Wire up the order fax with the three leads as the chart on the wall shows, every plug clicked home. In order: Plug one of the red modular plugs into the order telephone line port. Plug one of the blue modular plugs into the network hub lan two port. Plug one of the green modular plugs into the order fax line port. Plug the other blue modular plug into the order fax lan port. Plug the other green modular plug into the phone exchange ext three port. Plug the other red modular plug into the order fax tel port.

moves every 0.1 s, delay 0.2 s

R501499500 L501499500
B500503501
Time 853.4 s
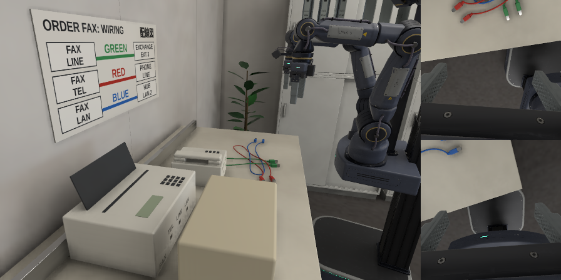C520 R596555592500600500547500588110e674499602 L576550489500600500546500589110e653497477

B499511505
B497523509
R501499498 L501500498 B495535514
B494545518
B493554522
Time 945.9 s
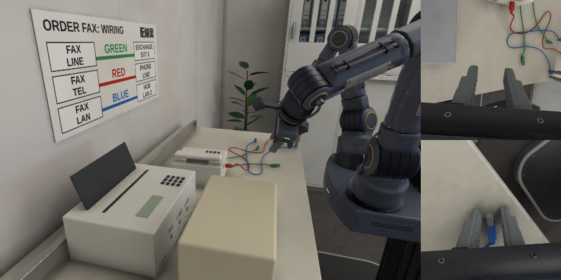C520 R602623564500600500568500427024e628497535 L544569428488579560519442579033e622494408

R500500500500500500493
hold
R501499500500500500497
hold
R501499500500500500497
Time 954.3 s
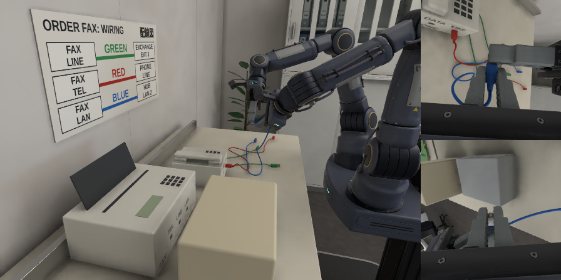C520 R533565465484571431517571568011e617500518 L539565466466562571516429569013e628492428

hold
R501499501
R500498502
R499496504
R498494507
R497491510 L502500499
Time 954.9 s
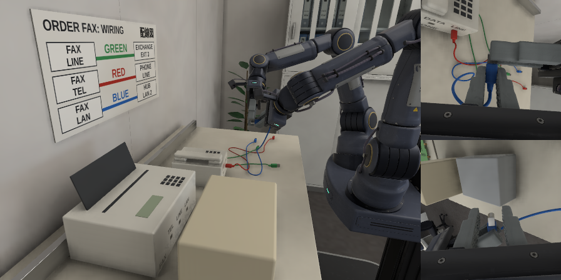C520 R533564465484571431517571569028e616501519 L539565466466562571517429569013e628492428

R496489511 L503502496499500501500
R495492507501499502497 L506505490496500501500
R494498499503496504500 L509508484494500502500
R494504492505493505500 L512511479492500502500
R492506488507492506500 L514515474490500502500
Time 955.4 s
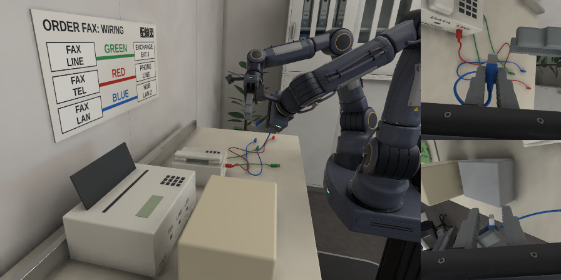C520 R530561469484571432514570570025e615501519 L541567462465564568518433572013e630492429

R492507487507492506496 L515516470488500502500
R492507488507492506500 L516515468488500503500
R492507489506492506497 L517515468488500503500
R492506489506492506500 L517516470488500503500
R492505488506492506500 L516516470488500503500
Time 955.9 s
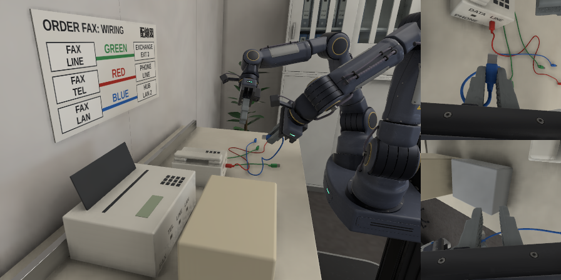C520 R525565462486578439496562579018e610505513 L548575447462574555520448583013e635493437

R493505488507492506500 L515515470488500503500
R493506488507492506495 L515516469488500503500
R492506489507492506500 L516516469487500502500
R491506489506491506500 L513518470488500502500e501501502
R491507489506491506500 L508519473490500502500e496498493
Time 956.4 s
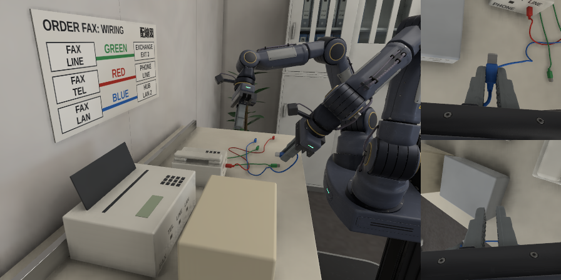C520 R521568456486583446479551584013e605509507 L556583431458582539523468592013e638495443

R492509486506492506497 L503520477493500502500
R492511481506493506500 L501521479493499501500
R491514477506493506500 L500522480493499501500e482497487
R490514476506493506500 L500522480493500502500e479497488
R490514476506493506500 L499521479494500502500e479497482
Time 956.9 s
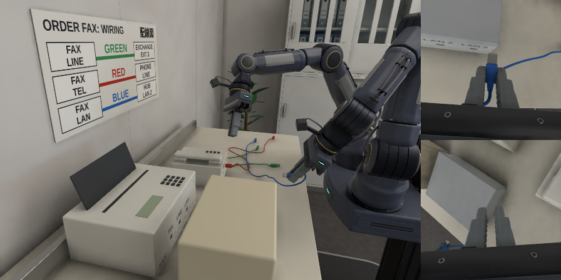C520 R516573448485587453462538584010e599516499 L557594419455585527523482596013e633493437

R491514476506493505500 L499521479494500502500
R491516476505493505503 L499521480494500501500
R491517476505493505503 L499521480493500501500e486500467
R491516477506493506497 L500519481493499502500e488502470
R491515477506492506495 L501517484494499502500e491503470
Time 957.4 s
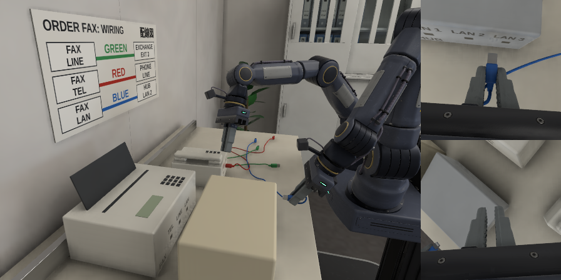C520 R510582435482590460448526582013e593527489 L556606408453586518524493597013e624492422

R491513477505493506500 L501512488496500501500e495503474
R491512480505494505500 L501507493e497503483
R492511482504494504497 L501504496498500500500
R495509487503495503497
R499505493
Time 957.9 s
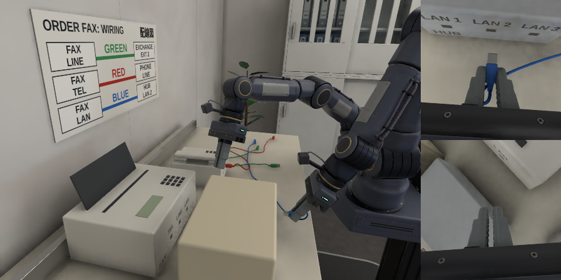C520 R505589424479592467437513576006e586547481 L556612402452587512524500597013e621494411

hold
R502499501500500501500
hold
hold
hold
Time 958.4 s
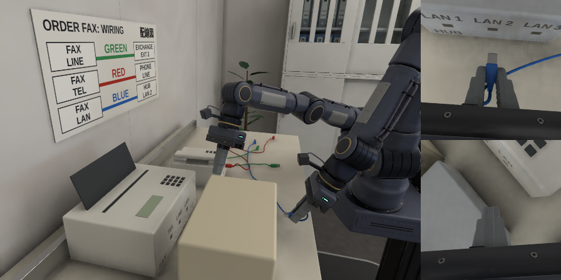C520 R505590422478592468435510575000e584553480 L556612402452587512523500597013e621494411

hold
hold
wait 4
R501500500 L500499501
R500502499499499502500 L499500502
R498506497498499504500 L497501502
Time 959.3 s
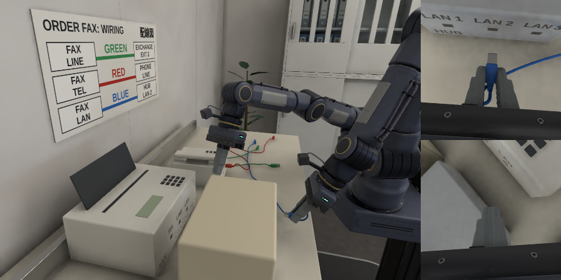C520 R505590422477592468435510575000e584553480 L556612402452587512523500597013e621494411

R498507494498498506500 L496502502
R496511492497497508500 L494504502
R494511492497497509500 L493505502
R494512491496497509500 L493504502
R495512490496497509500 L493502502500499500500
